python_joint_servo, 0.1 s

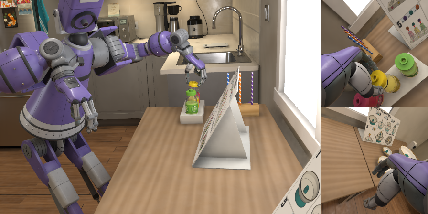R joints 71 80 -23 142 -114 95 -114, 405 -289 227, -1 0 -100, 97 -24 -1, 67, tips 15 6 125, 24 88 126, 7 88 125, -10 40 66. L joints 144 121 -100 124 73 -85 19, 286 508 164, -22 1 -97, -92 -32 21, 37, tips 15 -19 124, 23 -72 125, 5 -71 125, -11 -43 56. Torso joints 397. Base. Camera 1164 -933 548, -58 77 -28, 81 59 -6
right.servo_j([1.241, 1.391, -0.402, 2.471, -1.988, 1.652, -1.997])
right.gripper.move(0.067)
right.move_thumb(0.015, 0.006, 0.125)
right.move_index(0.024, 0.088, 0.126)
right.move_middle(0.007, 0.088, 0.125)
right.move_ring(-0.010, 0.040, 0.066)
left.servo_j([2.517, 2.114, -1.750, 2.165, 1.270, -1.482, 0.337])
left.gripper.move(0.037)
left.move_thumb(0.015, -0.019, 0.124)
left.move_index(0.023, -0.072, 0.125)
left.move_middle(0.005, -0.071, 0.125)
left.move_ring(-0.011, -0.043, 0.056)
torso.move(0.397)
base.move(0.000, 0.000, 0.000)

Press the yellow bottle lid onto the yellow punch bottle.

left.servo_j([2.516, 2.121, -1.764, 2.155, 1.278, -1.462, 0.331])
left.gripper.move(0.023)
left.move_thumb(0.020, -0.057, 0.110)
left.move_index(0.021, -0.050, 0.119)
left.move_middle(0.005, -0.053, 0.118)
